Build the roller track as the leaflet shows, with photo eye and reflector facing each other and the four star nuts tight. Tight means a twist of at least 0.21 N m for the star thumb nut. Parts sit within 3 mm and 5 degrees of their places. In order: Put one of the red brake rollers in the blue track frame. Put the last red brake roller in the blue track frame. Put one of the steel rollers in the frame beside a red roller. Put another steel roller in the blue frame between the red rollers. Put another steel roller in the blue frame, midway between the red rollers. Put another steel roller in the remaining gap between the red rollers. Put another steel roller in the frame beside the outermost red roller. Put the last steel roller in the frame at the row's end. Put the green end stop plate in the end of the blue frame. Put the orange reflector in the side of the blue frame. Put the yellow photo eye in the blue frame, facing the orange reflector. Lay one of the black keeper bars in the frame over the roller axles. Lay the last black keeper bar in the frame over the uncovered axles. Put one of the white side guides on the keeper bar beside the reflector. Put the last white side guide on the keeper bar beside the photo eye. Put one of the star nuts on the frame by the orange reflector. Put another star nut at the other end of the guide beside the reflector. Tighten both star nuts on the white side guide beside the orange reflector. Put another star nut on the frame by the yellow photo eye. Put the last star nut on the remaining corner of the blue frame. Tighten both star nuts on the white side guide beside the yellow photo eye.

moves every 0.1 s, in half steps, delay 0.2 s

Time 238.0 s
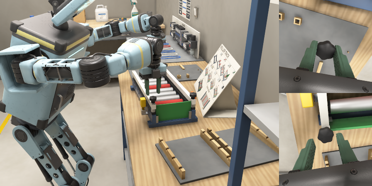C524 R512625535500600500593500536041e458579479 L523625675500600501402500478031e457588710

L464500467498462501500
L464500467500462500500
L464500467500462500500
L464500467498464501500e493492504
L464500467499464503500
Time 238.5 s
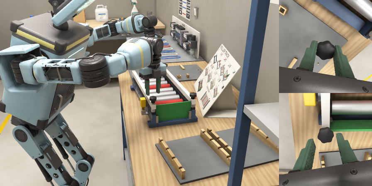C524 R512625535501600500591500541041e458579479 L513625666500600500416501445031e454588712

L464500467500462500500
R500500500 L464500467500462500500
L464500467498462501500
L462500468498462501500
L462500468500462500500
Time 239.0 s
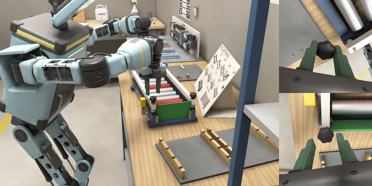C524 R512625535501600500591500541041e458579479 L503625657500600500441500420031e452587713

L464500467501462502500
L464500467499464503500
L467504468498466501500
L469508472500468500500
L479518482500478500500
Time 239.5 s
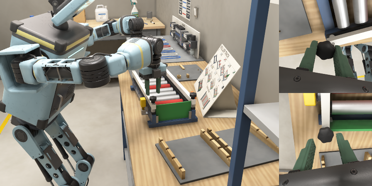C524 R512625535501600500591500541041e458579479 L493625648500600500472500404031e453587712

L490524490500488500500
L496518497
hold
L500500500
hold
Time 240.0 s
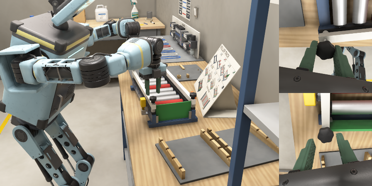C524 R512625535501600500591500541041e458579479 L489630645500600500486500401031e453588712

R500504500 L500502500
R500518500 L500512500
R500534500 L500524500
R500540500 L500528500
R500534500 L500522500
R499520498 L500512500
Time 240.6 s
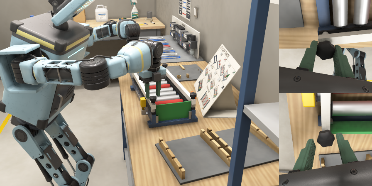C524 R512630535501600500591500541041e458581479 L489633645500600500486500401031e453588712

hold
R502500499
R502500499501500502480
hold
R500500500500500500500
